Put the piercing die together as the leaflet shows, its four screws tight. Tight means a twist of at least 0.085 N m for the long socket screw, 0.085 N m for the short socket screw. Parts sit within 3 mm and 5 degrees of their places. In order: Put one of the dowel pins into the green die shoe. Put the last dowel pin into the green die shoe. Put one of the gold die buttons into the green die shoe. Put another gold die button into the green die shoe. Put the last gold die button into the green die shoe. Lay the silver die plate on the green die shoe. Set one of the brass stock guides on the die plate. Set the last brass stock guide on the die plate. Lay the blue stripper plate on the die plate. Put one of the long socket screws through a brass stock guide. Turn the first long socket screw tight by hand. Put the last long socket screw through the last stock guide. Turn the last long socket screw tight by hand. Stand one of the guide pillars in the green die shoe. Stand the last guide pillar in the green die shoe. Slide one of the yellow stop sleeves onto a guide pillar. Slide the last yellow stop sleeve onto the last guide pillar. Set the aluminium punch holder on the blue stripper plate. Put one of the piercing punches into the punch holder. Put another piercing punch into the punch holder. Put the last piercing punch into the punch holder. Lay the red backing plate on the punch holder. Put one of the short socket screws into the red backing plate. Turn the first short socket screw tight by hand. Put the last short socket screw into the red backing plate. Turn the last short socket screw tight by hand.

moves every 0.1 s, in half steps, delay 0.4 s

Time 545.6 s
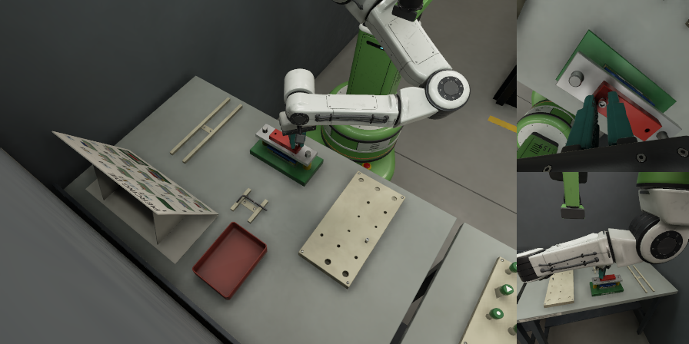C558 R513720413500600500404500473016e595659400

R500500500499390498500e499510505
R501500502500388500500e501498497
R500500500500388500500e501496497
R500500500500388500500e498502501
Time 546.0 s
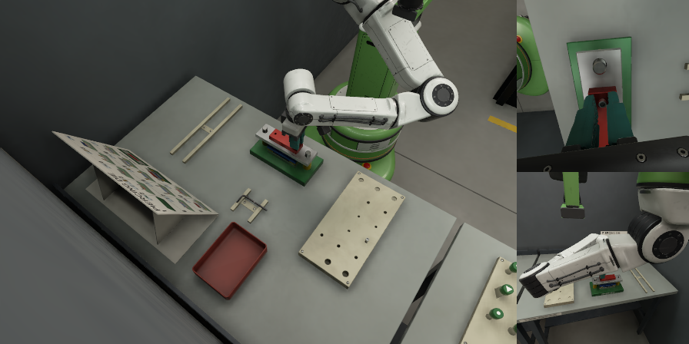C558 R513720413500600500464500407016e595672408

R500498500500388500500e499504503
R501498502500394500500e501496497
R500500500500420500500e500498500
R500500500500448500500
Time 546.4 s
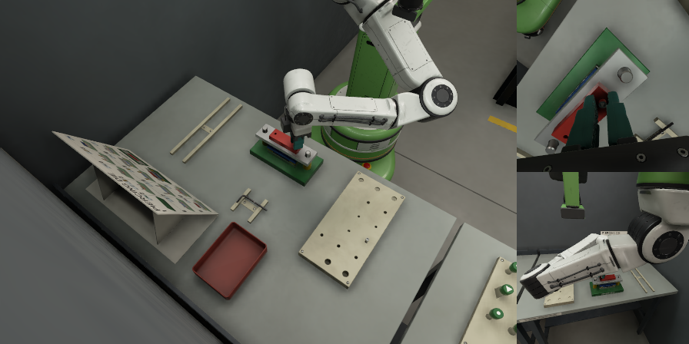C558 R513720413500600500535500406016e595672408

R500500500500460500500e499504503
R500500500500464500500e499490491
R500500500500464500500
R498498501500462500500e500508504
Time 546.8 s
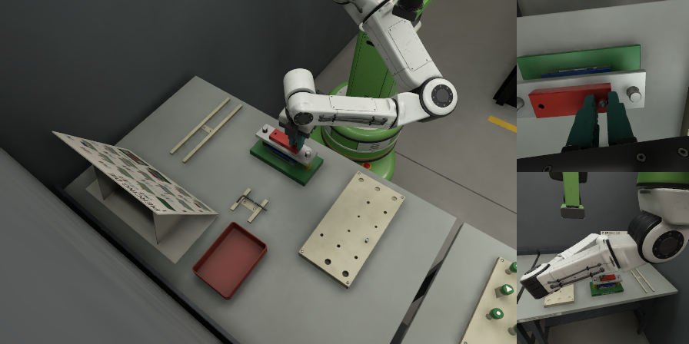C558 R513720413500600500586500449016e595672408

R499498503500436500500e499502503
R500500500500408500500e501494497
R500500500500394500500e502498499
R500500500500390500500e499504503
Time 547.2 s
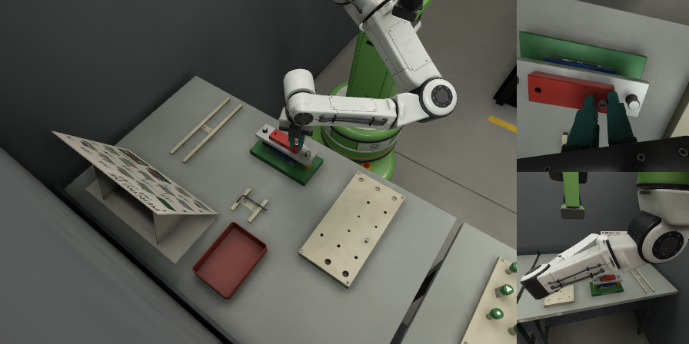C558 R513720413500600500597500475016e595673408

R500500500500388500500e499504503
R500500500500392500484e499520514
R500498500500428500500e498520513
R500498500500470500500e500502500
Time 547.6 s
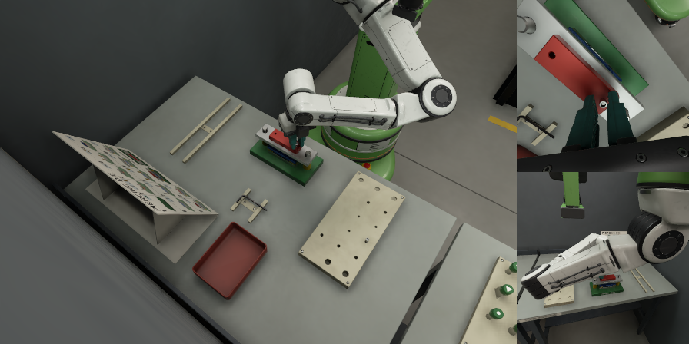C558 R513720413500600500591500541016e595673408

hold
R501500502500498500500
hold
hold
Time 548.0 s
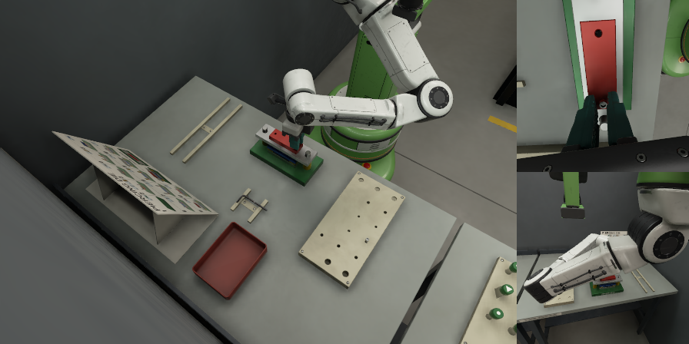C558 R513720413500600500550500587016e595676410

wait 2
R500500500500546500500
R500500500500594500500e503444463
R500500500500612500500
R500500500500610500500e498434462
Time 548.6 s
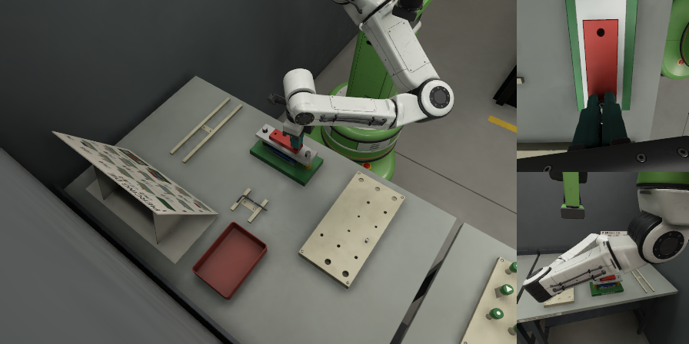C558 R513720413500600500548500588008e595675410

R500500500500610500500
R500500500500612500500
R500500500500612500500e488440468
R500500500500612500500
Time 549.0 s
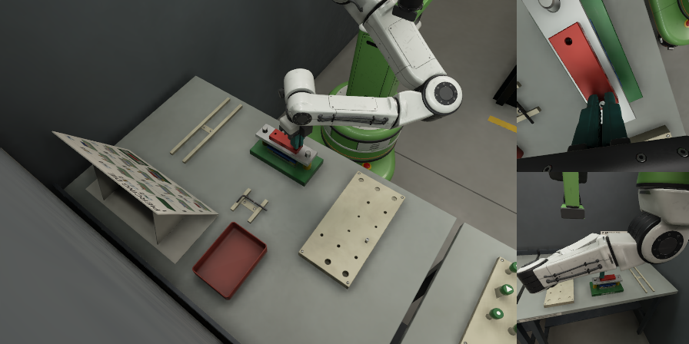C558 R513720413500600500587500550008e595666404

R500500500500612500500
R500500500500612500500e483444475
R500500500500612500500
R500500500500612500500e491474489
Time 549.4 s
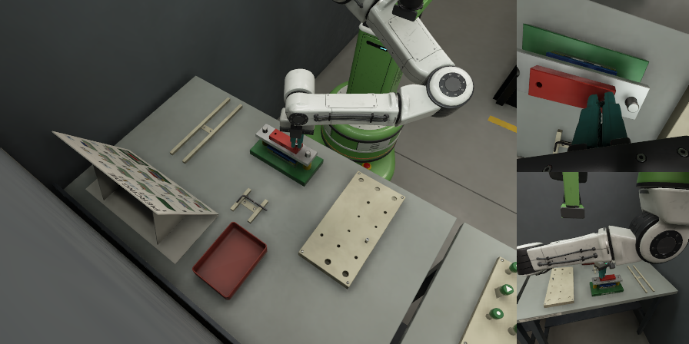C558 R513720413500600500596500470008e594653397

R500500500498610501500e499494498
R500500500498610501500e498502501
R500500500500612500500e501506502
R500500500500612500500e500500500
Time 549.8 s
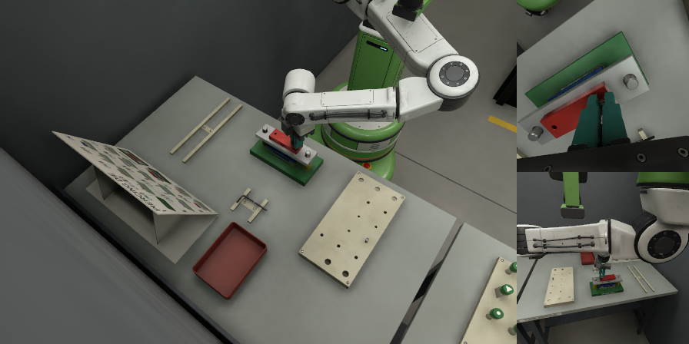C558 R513720413500600500542500409008e590641391

R500500500500612500500e501504502
R500500500500612500500e500500500
R500500500500612500500e500500500
R500500500500612500500e501504502
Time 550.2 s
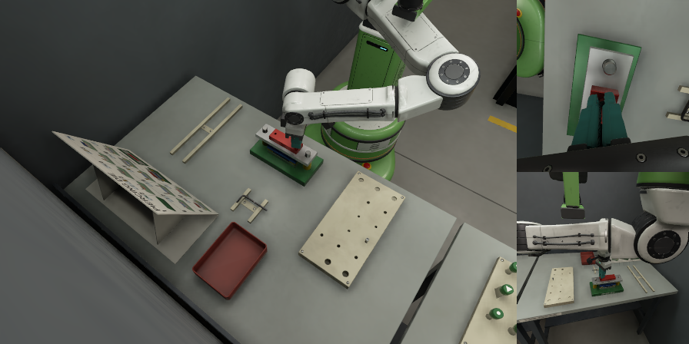C558 R513720413500600500462500408008e590641391

R500500500500612500500e500500500
R500500500500612500500e499496498
R500500500500612500500e496494498
R500500500500612500500e501504502
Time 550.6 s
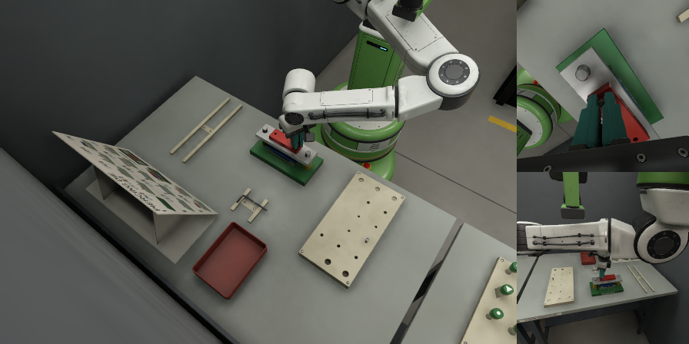C558 R513720413500600500403500476008e590641391

R500500500500612500500e500500500
R500500500500604500510e498502501
R500500500500566500508
Re499506503
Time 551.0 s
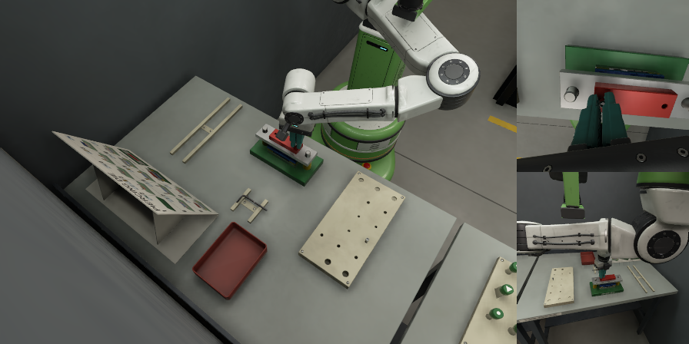C558 R513720413500600500411500546008e590640391

hold
R500500500500500500500
hold
R500500500500492500500
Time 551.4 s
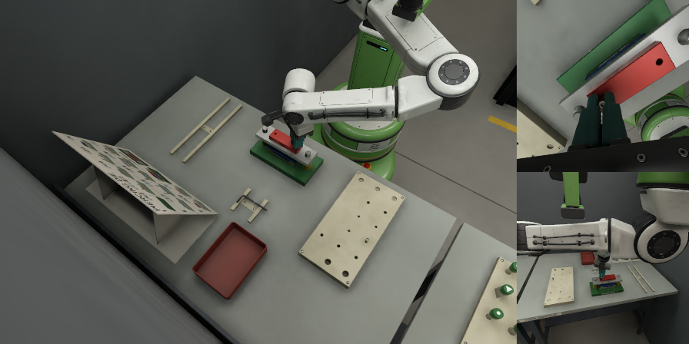C558 R513720413500600500463500593008e590641391

R500500500500454500500
R500500500500412500500
R501500502500392500500
R500498500500390500500
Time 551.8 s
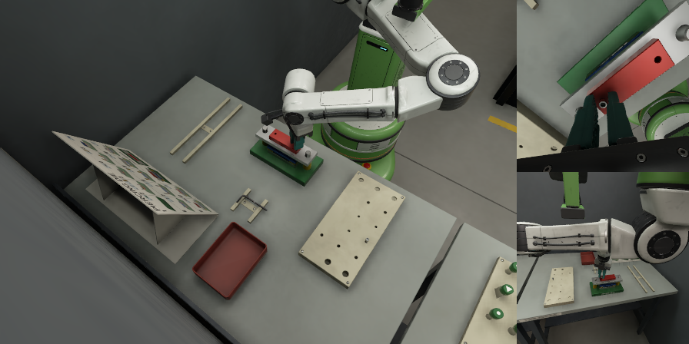C558 R513720413500600500463500593016e590641391

R500498500500390500500
R498500501500388500500e510562532
R498500501499388498500
R500500500499388498500
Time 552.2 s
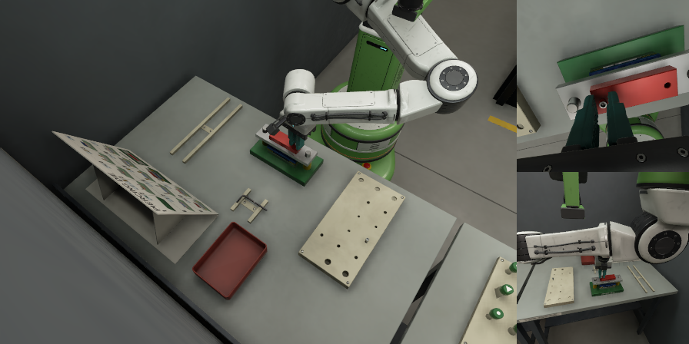C558 R513720413500600500415500552016e594651396

R500500500497388499500
R501500502500390500500
R500500500500390500500e498540524
R500500500500388500500e498514508
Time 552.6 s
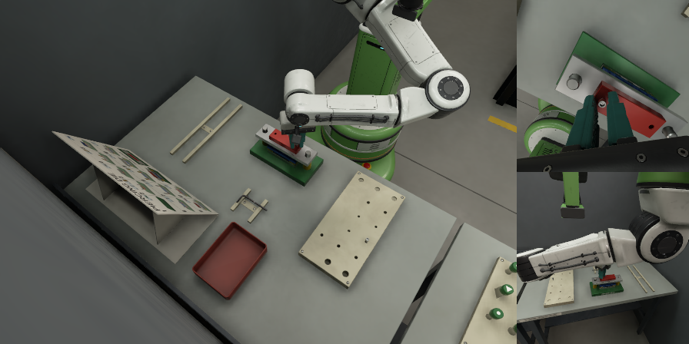C558 R513720413500600501401500483016e595661401

R500500500500388500500e499504503
R500500500500390500500e499504503
R500500500500390500500e497500499
R500500500500388500500e496496498
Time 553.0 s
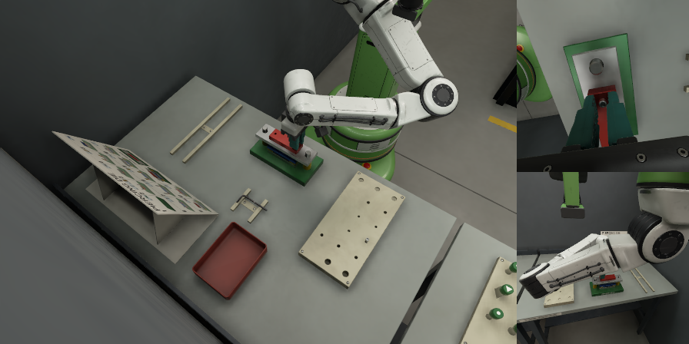C558 R513720413500600500455500411016e595672408

R501500502500388500500e499502503
R501500502500388500500e498506504
R500498500500388500500e499500498
R500498500500388500500e498490492
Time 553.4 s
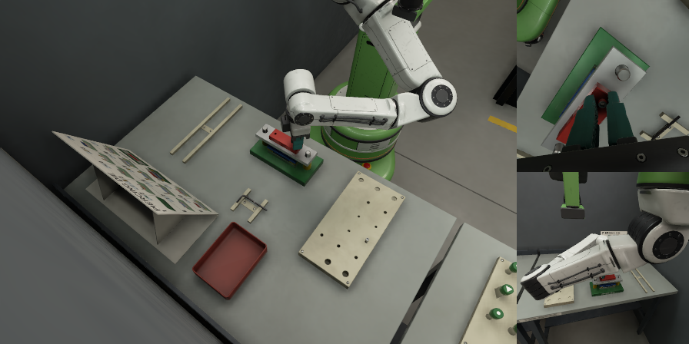C558 R513720413500600500525500403016e595673408

R500500500500390500500e499490494
R500500500500390500500e500500500
R500500500500388500500e500506504
R500500500500388500500e501502502
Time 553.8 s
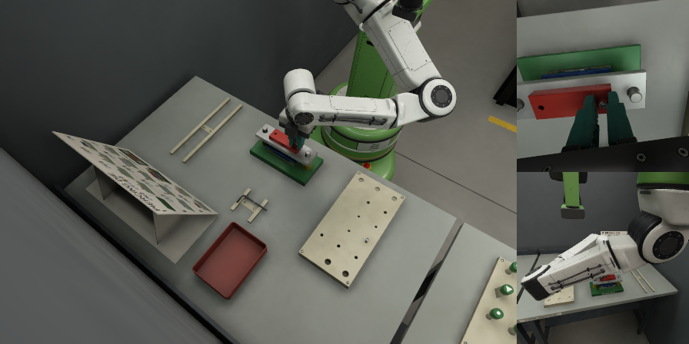C558 R513720413500600500589500453016e595673408

R500498500500388500500e497516511
R498498501500396500484
R498500501500432500500e497528518
R500500500500472500500e502498499
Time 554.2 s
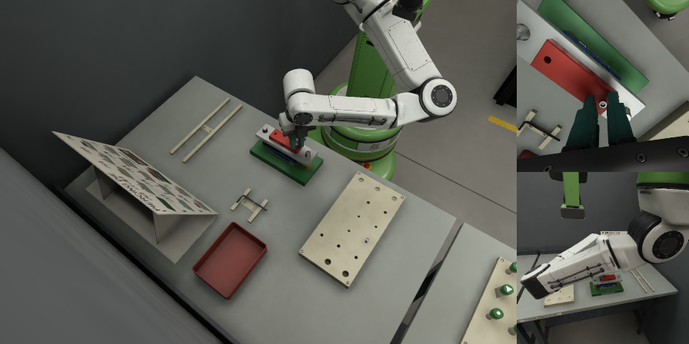C558 R513720413500600500594500533016e595673408

hold
hold
hold
hold
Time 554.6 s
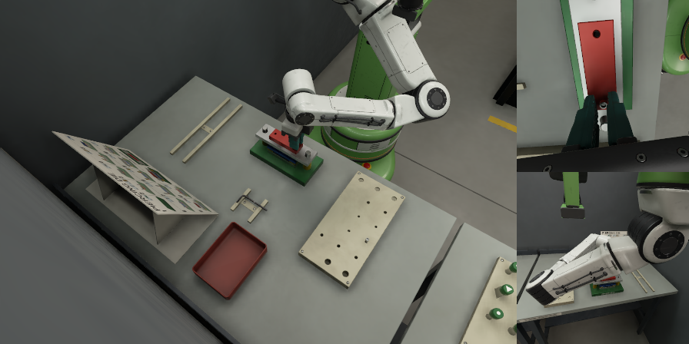C558 R513720413500600500549500587010e594677411

R500500500500546500500
R500500500500592500500e506446464
R500500500500610500500
R500500500500612500500
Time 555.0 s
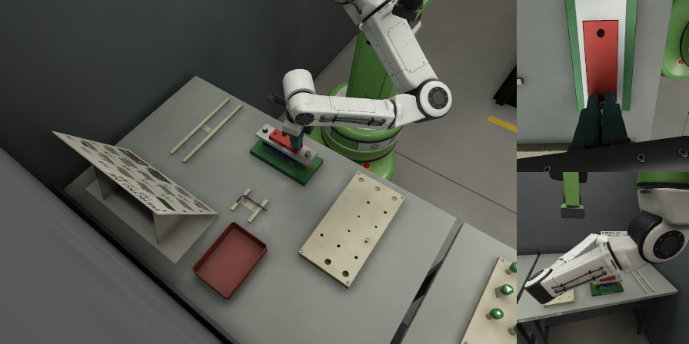C558 R513720413500600500548500588008e594677411

R500500500500614500500e497434460
R500500500500614500500
R500500500500612500500
R499500498500610500500e489440469
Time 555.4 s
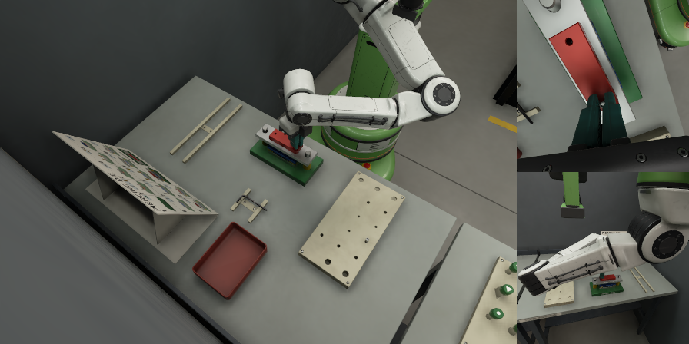C558 R513720413500600500591500542008e595665403

R499500498498612501500
R500500500498612501500
R500500500500612500500
R498500501500612500500e488464484
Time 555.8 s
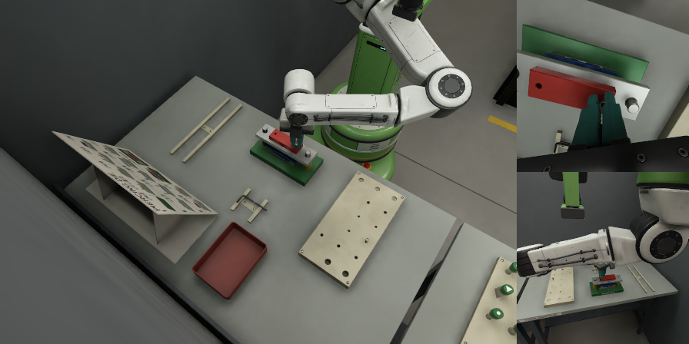C558 R513720413500600500595500470008e594655397

R498500501500612500500e492480491
R498500501500612500500e499500498
R498500501500612500500e500504500
R498500501501612502500e501502502
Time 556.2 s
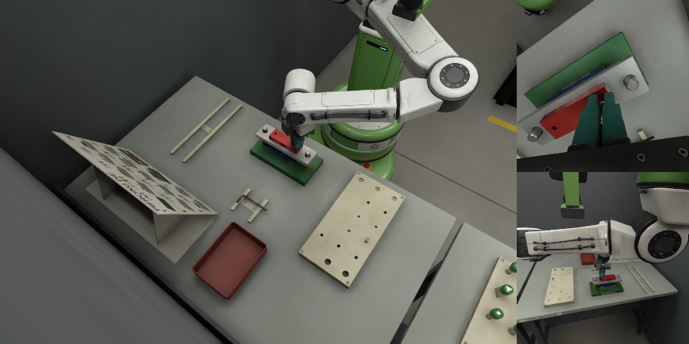C558 R513720413500600500542500409008e591643392

R498500501501612502500e497494499
R498500501500610500500e499498498
R498500501500612500500e503504501
R498500501501612502500e498500501
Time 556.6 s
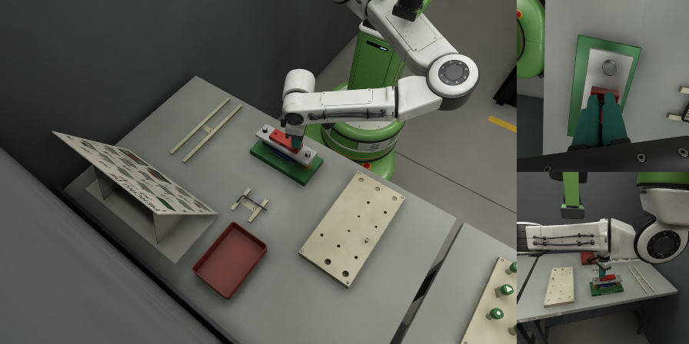C558 R513720413501600500462500408008e590641391

R498500501501612502500e504504502
R499500503500612500500e500502500
R499500503500612500500e501506502
R499500503500612500500e504506502
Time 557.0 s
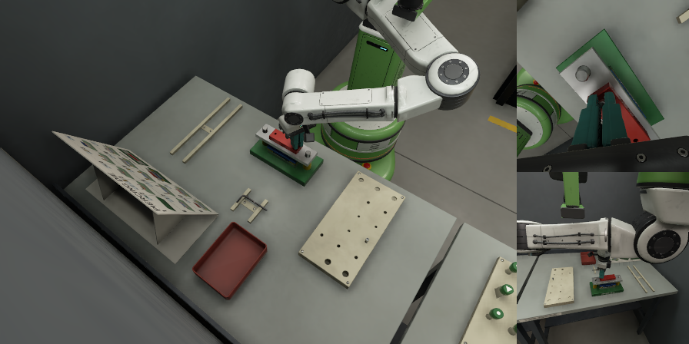C558 R513720413501600500406500466008e590640391

R501500502502612499500e500500500
R501500502502604499510e499496498
R501500502502566499508
hold
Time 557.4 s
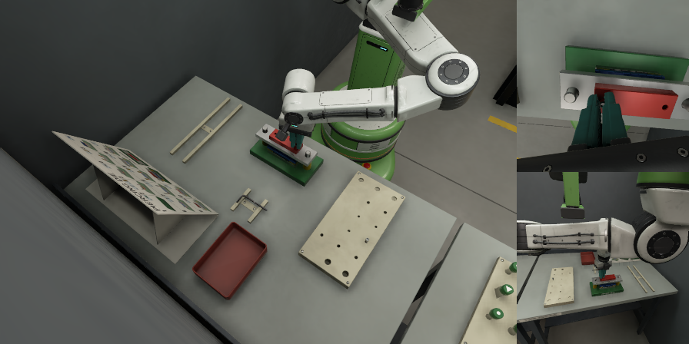C558 R513720413500600499411501547008e590640391

hold
R500500500500500500500
hold
R500500500500492500500
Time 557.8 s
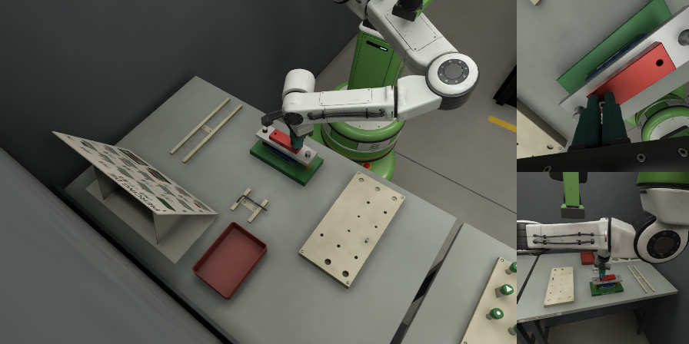C558 R513720413500600500463500593008e589639391

R500500500500454500500
R500500500500412500500
R500500500500392500500
R500500500498388501500
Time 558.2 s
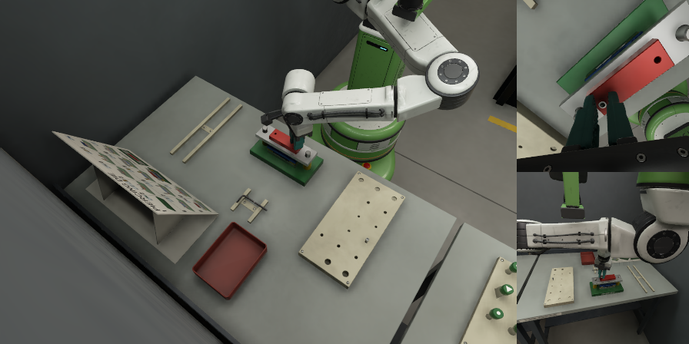C558 R513720413500600500463500593016e589640391

R500500500498388501500
R501498502500390500500e511562531
R500500500500390500500
R498500501500388500500
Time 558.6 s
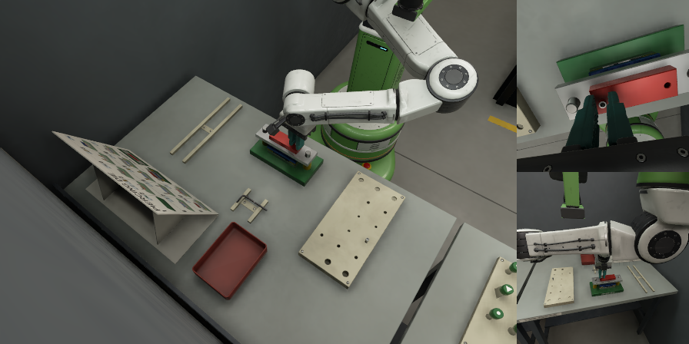C558 R513720413500600500421500561016e592647394

R500500500499388498500
R500500500499390498500
R500500500500390500500
R501500502500388500500e498528520
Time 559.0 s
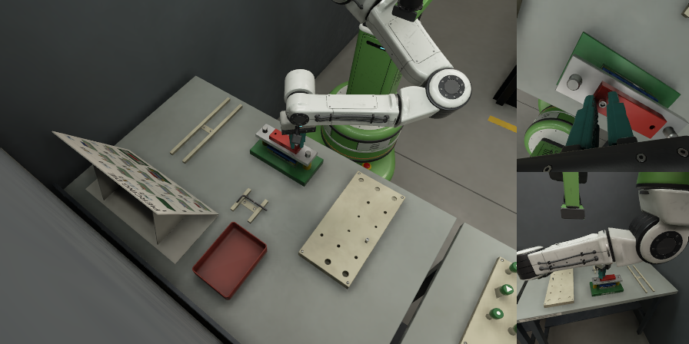C558 R513720413499600500404500473016e595663402

R500500500500388500500e498500501
R500500500500390500500e500492496
R500500500500388500500e498496497
R500498500500388500500e498502501
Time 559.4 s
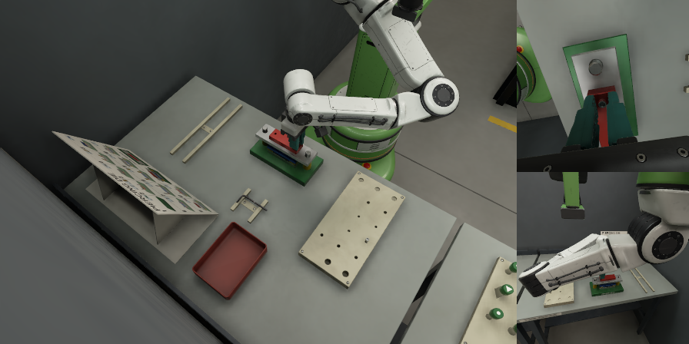C558 R513720413500600500446500416016e595672408

R500498500500388500500e498504501
R500500500500388500500e499500498
R500500500500390500500e499498498
R501500502500390500500e499502503
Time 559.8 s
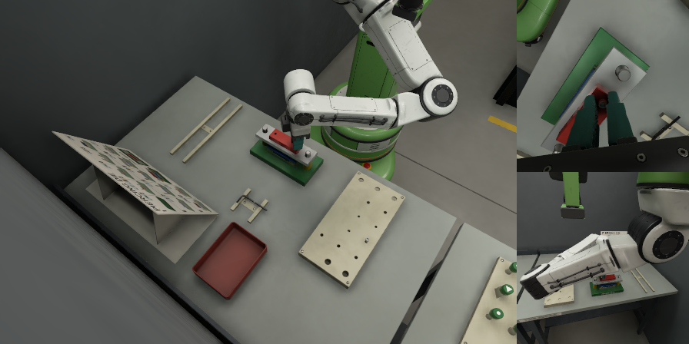C558 R513720413500600500526500403016e595672408

R501500502500388500500e500506504
R498500501500388500500e500500500
R500498500500388500500e499498498
R500498500500388500500e501504502
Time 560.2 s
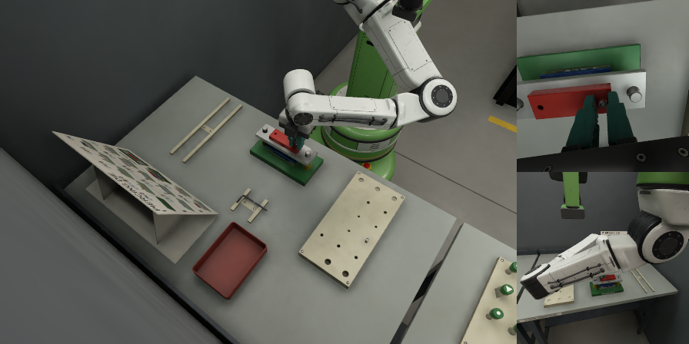C558 R513720413500600500588500453016e595673408

R500500500500388500500e500508504
R500500500500396500484e498522515
R500500500500434500500e498516513
R498498501500472500500e502500499
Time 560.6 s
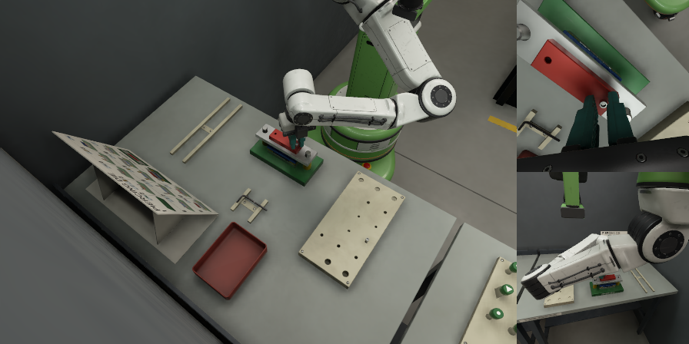C558 R513720413500600500594500534016e595673408

hold
R500500500
hold
hold
